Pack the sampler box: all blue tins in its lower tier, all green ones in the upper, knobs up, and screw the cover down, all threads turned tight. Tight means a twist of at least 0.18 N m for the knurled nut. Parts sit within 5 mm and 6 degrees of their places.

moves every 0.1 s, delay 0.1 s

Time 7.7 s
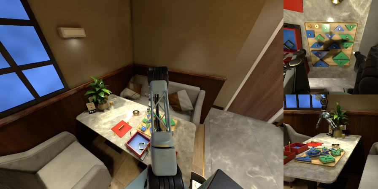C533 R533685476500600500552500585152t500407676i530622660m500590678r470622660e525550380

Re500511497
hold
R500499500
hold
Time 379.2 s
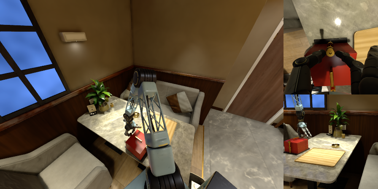C533 R472729412500600500568500573028t500473676i530621660m500524678r470625657e507553381

Rt500506500m500495500
Rt500502499m500497499
Rt500510496i500501499m500485494r500498502
Rt500518492i500497502m500474488r500494505
R500500500500506500500t500522490i500494505m500468484r500491508
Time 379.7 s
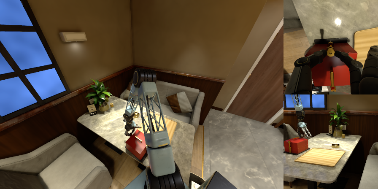C533 R473729411500600500568500573022t500476676i530621660m500521678r470624657e507553381

R501500500500525500500t500521491i500493505m500469485r500492507
R501499500500543500500t500521491i500495504m500469485r500492506e484496494
R500499500500552500500i500496503r500492506
R501500500500548500500i500499501r500494504
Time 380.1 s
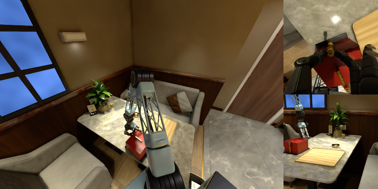C533 R473729411500600499592501539019t500477675i530609670m500520677r470612667e503553379

R500500503501529500500
R500500504
Ri500499500m500470487r500497502
Rm500472487r500496503
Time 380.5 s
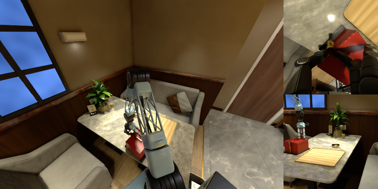C532 R473729411500600500600501505011t500481674i530608670m500515676r470608670e498552377

Rt500516494i500499501
Rt500510496i500499501m500484493r500499500
Rt500502500i500500501m500496499r500501499
Rt500499500m500501500r500504497
